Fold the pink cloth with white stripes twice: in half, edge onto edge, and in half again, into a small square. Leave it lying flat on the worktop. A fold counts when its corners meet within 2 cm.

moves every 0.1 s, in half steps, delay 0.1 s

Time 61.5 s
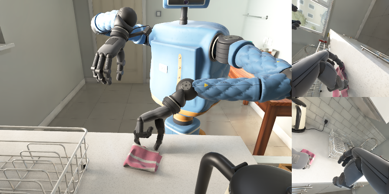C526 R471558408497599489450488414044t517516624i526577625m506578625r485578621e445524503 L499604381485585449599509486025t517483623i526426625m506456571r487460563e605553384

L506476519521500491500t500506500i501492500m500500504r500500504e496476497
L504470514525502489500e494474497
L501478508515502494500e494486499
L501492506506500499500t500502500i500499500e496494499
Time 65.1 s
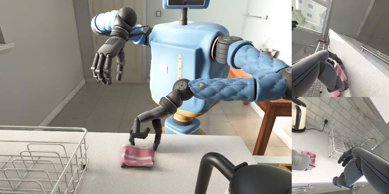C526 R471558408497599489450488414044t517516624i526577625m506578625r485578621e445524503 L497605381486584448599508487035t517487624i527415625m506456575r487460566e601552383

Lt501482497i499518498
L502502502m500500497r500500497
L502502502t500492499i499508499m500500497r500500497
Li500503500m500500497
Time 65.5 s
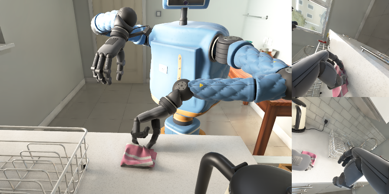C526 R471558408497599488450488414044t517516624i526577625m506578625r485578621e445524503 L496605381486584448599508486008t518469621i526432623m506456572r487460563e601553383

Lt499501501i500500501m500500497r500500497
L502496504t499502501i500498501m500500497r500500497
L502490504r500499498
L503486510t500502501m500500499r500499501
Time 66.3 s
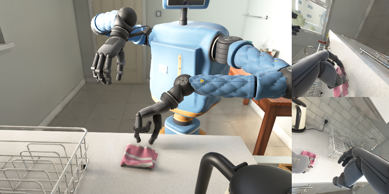C526 R471558408497599488450488414044t517516624i526577625m506578625r485578621e445524503 L498602385486584448599508486012t517472623i526429625m506456570r487459562e602552383

L521484507m500500504
L508492503
hold
hold
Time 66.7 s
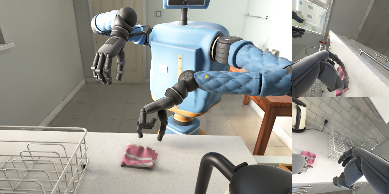C526 R471558408497599488450488414044t517516624i526577625m506578625r485578621e445524503 L502600386486584448599508486030t517485624i526421625m506456575r487460566e606551384

L515488494506502501500t500501500
L535480486514506502500
L551474476522508501500
L559470471527510503500
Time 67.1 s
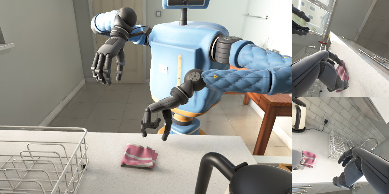C526 R471558408497599488450488414044t517516624i526577625m506578625r485578621e445524503 L507598384484588455598509484031t517486624i526421625m506456575r487460566e611549385

L559472469527510505500
L553478473525510503500
L542484479519508504500
L531488486514504502500
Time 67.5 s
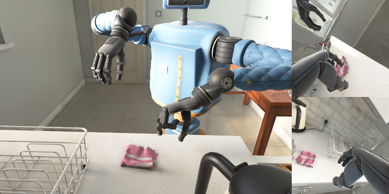C526 R471558408497599488450488414044t517516624i526577625m506578625r485578621e445524503 L519593378479594473596516479031t517486624i526421625m506456575r487460566e627547392

L518494496
L504496501502502500500
hold
hold
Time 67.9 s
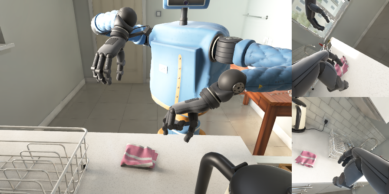C526 R471558408497599488450488414044t517516624i526577625m506578625r485578621e445524503 L522592376477595478596518478031t517486624i526421625m506456575r487460566e630547394

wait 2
L488498503500500498500t500495500i500505500
L474498501501502496500
L460498501501504496500t500495500i500506500
L452500500501504496500t500496500i500506500
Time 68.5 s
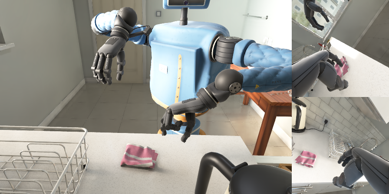C526 R471558408497599488450488414044t517516624i526577625m506578625r485578621e445524503 L519592376479596479596516478026t517483624i526424625m506456575r487460566e627547392

L452504500503504494500t500496500
L452508500503504494500t500496500
L454516502501504496500t500497499i500504499e441498479
L458522501501504496500t500498500i500501500
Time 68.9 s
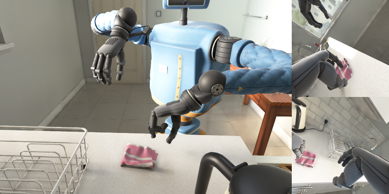C526 R471558408497599488450488414044t517516624i526577625m506578625r485578621e445524503 L508594375483597482596513475019t517479624i526430625m506456575r487460566e615547387

L468528500501504496500
L480536502503502496500i500499500
L492534503501502496500
L498526502502502498500
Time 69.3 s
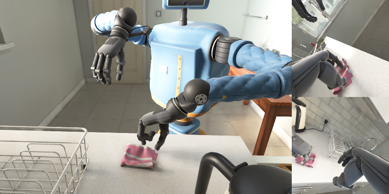C526 R471558408497599488450488414044t517516624i526577625m506578625r485578621e445524503 L501601375486598485596510472016t517477624i525431625m506456575r487460566e606548384

L498516502
L499510504500502500500
hold
L502504502500500498500
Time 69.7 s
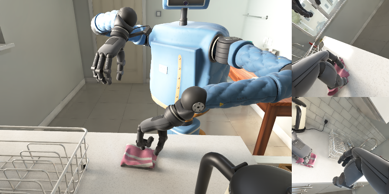C526 R471557408497599488450488414044t517516624i526577625m506578625r485578621e445524503 L501605375486598486595509471017t517477624i525431625m506456575r487460566e605549384

hold
Lt500499499
Lt500496499i500502500
L499504504498500496500t500494500i499508500
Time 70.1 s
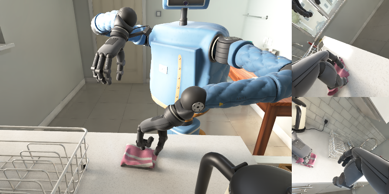C526 R471558408497599488450488414044t517516624i526577625m506578625r485578621e445525503 L501605375487598486595508471016t517477623i526431625m506456575r487460566e604549383

L497504504497500494500t500490500i499510500
L497504504497500494500t500492498i499509497m500500499r500500499
L499504504t502481494i499519493m500500497r500500497
L499504506498500496500t503476491i498524489
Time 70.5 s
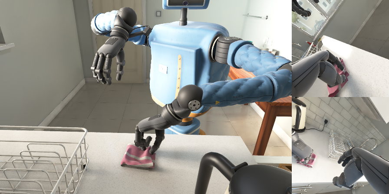C526 R471558408497599488450488414044t517516624i526577625m506578625r485578621e445525503 L500605376489598485596506471001t517467622i525441623m506456574r487460566e603549383

L497502506i498519492m500500497r500500497
L497500508m500500497r500500497
L497500506i499515493m500500497r500500497
L497502506500500498500t503485494i499513494m500500497r500500497
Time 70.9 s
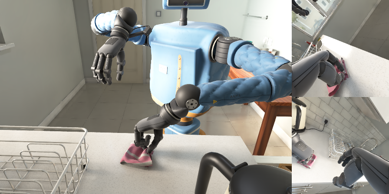C526 R471558408497599488450488414044t517516624i526577625m506578625r485578621e445524503 L499606376490598484596505471000t516462621i524447622m506456570r487460562e601549383

Lt503488496i499510496m500500497r500500497
Lt503490497i499508497m500500497
Lt503492498i500506498m500500497r500499498
Lt503493499i500505499m500500497
